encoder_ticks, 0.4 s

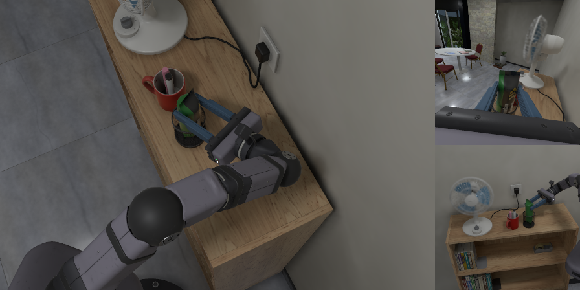R joints 40 38 88 67 95 50, 523 -61 1231, 36 89 -26, 93 -38 0, 50. Torso joints 930. Camera 80 -293 2202, 36 13 -92, 33 -94 0
2503,2484,3054,2811,3125,2618,50,930

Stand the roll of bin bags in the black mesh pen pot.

2502,2490,3060,2810,3120,2607,82,930
